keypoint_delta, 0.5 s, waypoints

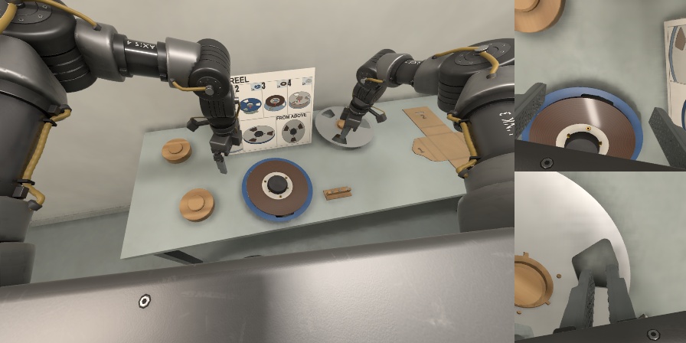R 368 573 547, 0 100 0, -41 0 -91, 14. L -90 479 361, 0 100 0, 26 0 97, 110. Base. Head -6 58. Camera 639, 0 85 53, 100 0 0

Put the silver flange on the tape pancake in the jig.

R500504503500500500500500500 L500499499 B500500500
